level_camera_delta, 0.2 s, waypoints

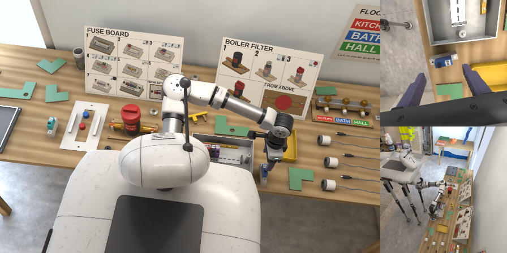R 349 1244 704, 0 100 0, 0 0 100, 68. Base. Camera 2237, 4 83 56, 100 -5 0

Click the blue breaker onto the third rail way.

R509517497500500499500
